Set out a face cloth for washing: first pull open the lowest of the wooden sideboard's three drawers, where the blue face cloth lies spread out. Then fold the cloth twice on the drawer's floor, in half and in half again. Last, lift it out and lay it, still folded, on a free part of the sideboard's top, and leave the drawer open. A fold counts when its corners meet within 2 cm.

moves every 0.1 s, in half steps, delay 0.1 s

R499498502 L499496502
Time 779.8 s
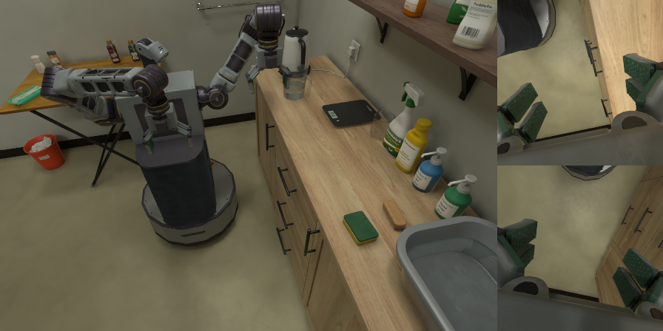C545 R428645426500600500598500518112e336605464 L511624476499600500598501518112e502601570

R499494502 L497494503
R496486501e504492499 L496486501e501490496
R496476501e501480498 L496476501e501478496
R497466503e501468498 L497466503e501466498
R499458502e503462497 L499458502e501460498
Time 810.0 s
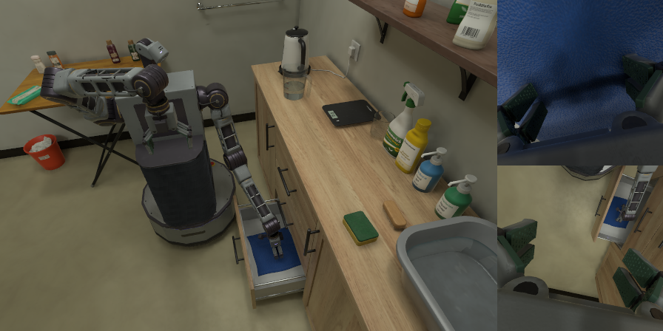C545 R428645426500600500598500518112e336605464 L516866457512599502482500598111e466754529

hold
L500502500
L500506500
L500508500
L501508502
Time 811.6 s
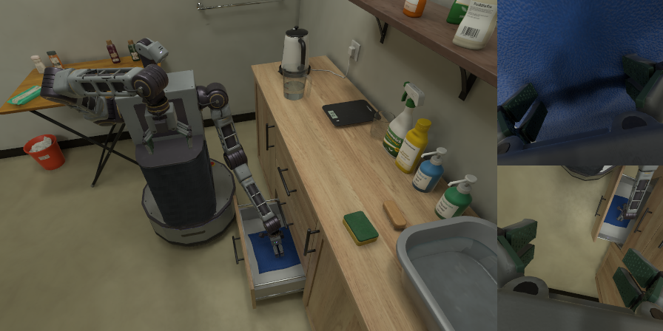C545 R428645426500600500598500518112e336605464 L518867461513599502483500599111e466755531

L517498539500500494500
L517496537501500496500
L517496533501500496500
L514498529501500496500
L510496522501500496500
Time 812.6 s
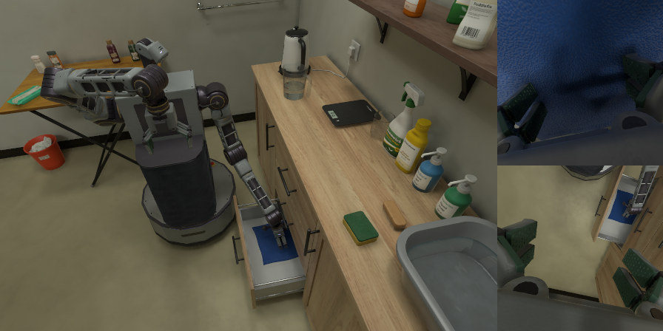C545 R428645426500600500598500518112e336605464 L524867473518598504483499598111e466756540

L474456468499500496490
L461442451499502498469
L455442442501502502460
L450448433498500509460
L450460431497500513460
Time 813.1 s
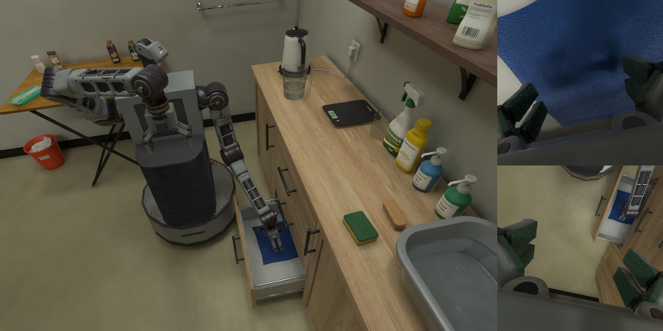C545 R428645426500600500598500518112e336605464 L515855462518598503483500599107e461757540

L451470429495500520460
L454482434494500524460
L459492437494500531469
L464504444495500533500
L473512454494500531500
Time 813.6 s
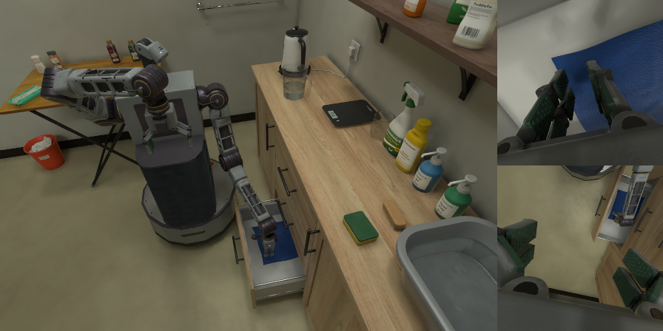C545 R428645426500600500598500518112e336605464 L503851444496600499483500599030e460755527

L478520465494500529500
L487526475494500522500
L493528483494500516500
L496516493496500509500
hold
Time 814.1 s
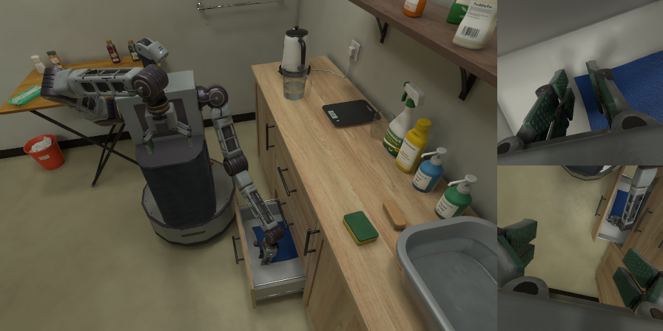C545 R428645426500600500598500518112e336605464 L498858436475597495483501599030e468748512

hold
hold
L498498501
L496500499
L496504499
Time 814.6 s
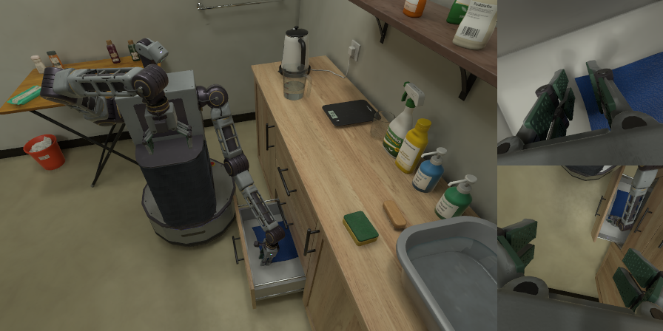C545 R428645426500600500598500518112e336605464 L498859436475597495483501599030e469748511

L494504500
L494504500
L494506500
L498508499
L500508500
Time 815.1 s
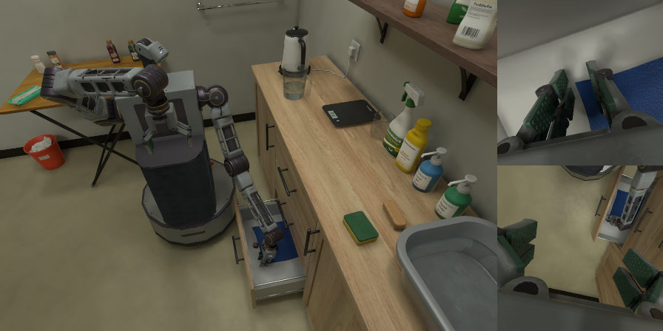C545 R428645426500600500598500518112e336605464 L497861435475597495483501599030e470747509

L500506500
L501506502
L499496502
L499494502
hold
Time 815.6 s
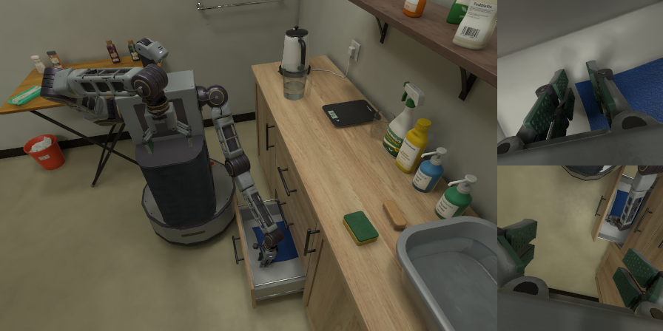C545 R428645426500600500598500518112e336605464 L497862435475597495483501599030e471745507

hold
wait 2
L499500504
L500502506500498500470
L500502506
L498502507500500500500
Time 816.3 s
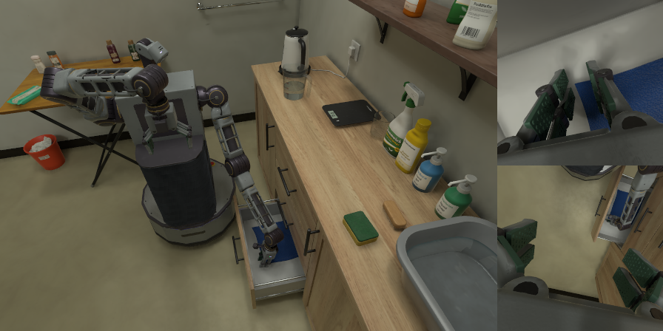C545 R428645426500600500598500518112e336605464 L497862435475597495483501598028e471746508

L497500505
hold
hold
L499482504501500496500
L498464509502500493500
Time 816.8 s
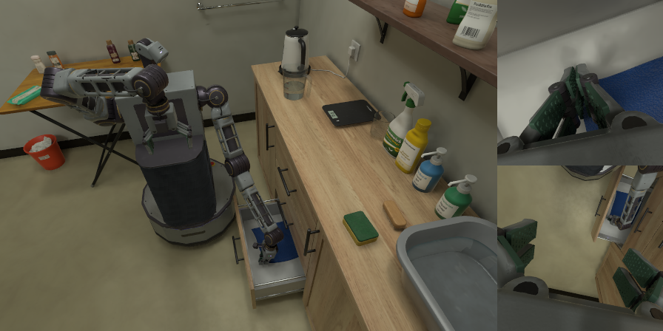C545 R428645426500600500598500518112e336605464 L497863436475597495483501598003e470746508

L497454511502500493500
L497446518502500493500
L494440522502502493500
L494438529500502494500
L490438540501500496500
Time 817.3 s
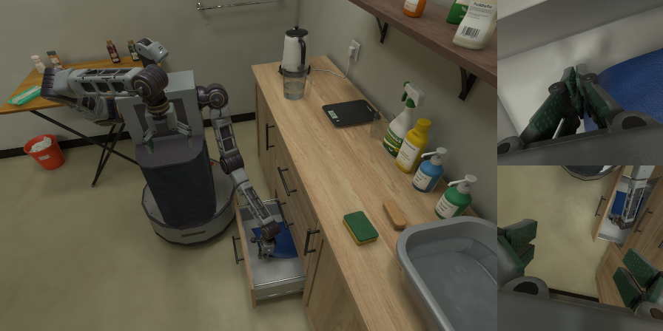C545 R428645426500600500598500518112e336605464 L497851440481598496483500598003e461753521

L488440553501500498500
L483446565
L481456572
L480470564501500504500
L486480547502500506500
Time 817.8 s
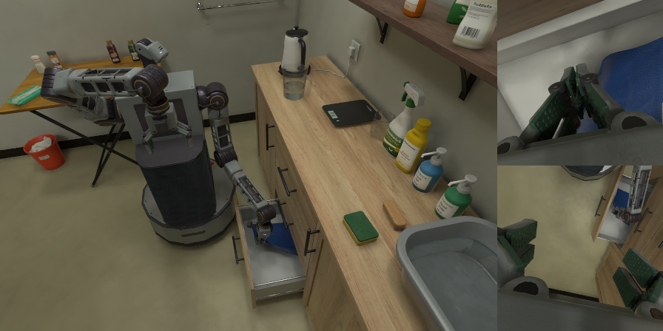C545 R428645426500600500598500518112e336605464 L494837454484599496482501598003e451757539

L492488525
L496494509
hold
hold
hold
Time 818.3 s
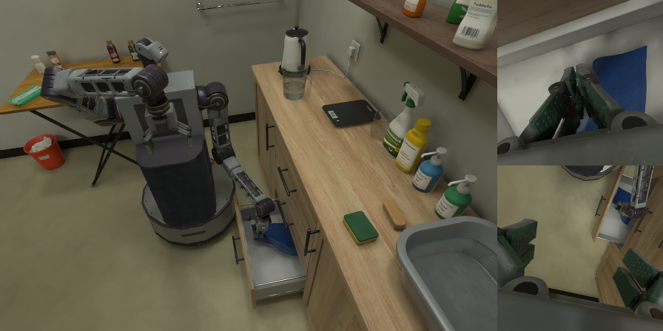C545 R428645426500600500598500518112e337605464 L492835461481598497482500598003e449758545

hold
hold
hold
hold
hold
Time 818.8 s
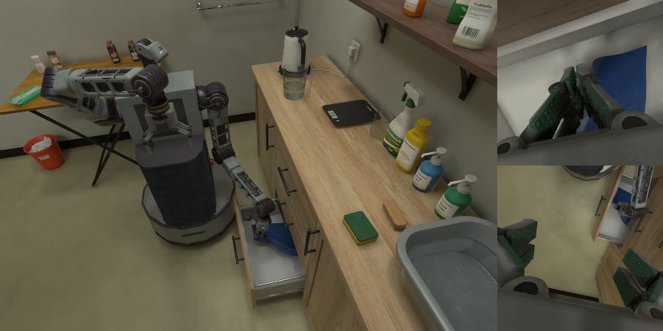C545 R428645426500600500598500518112e337605464 L492835461481598497482500598003e449758545

hold
L491500525
L483504552501502502500
L477512575499502504500
L477520581498500507500e491494571
L473534582497500511500e506492573
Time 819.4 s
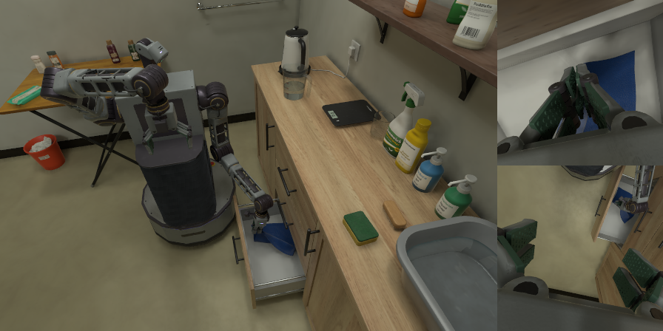C545 R428645426500600500598500518112e336605464 L489836470480598497483500599003e445757552

L475544575497500518500e509492554
L480550564498500521500
L486552547497500519500
L488552532496500516500
L491546521497500511500
